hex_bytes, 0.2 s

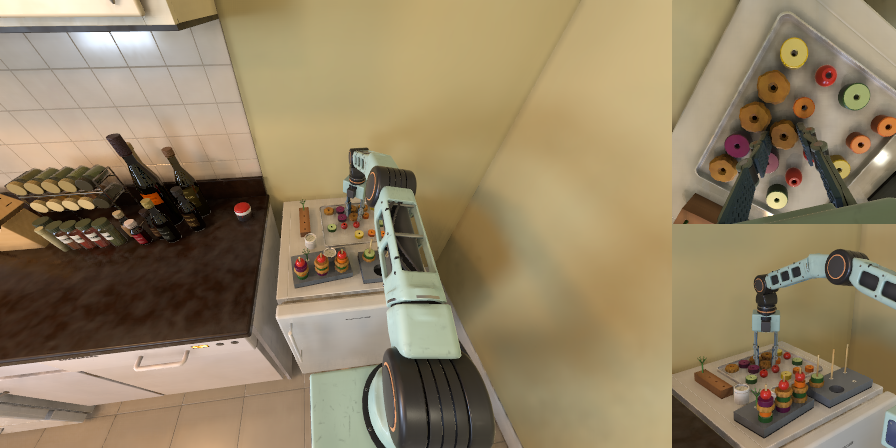R 82 689 734, 0 100 1, 83 1 -55, 44. Base. Camera 719, 0 72 70, 100 0 0

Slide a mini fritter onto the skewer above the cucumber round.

7FB807803800800800B8C800800800
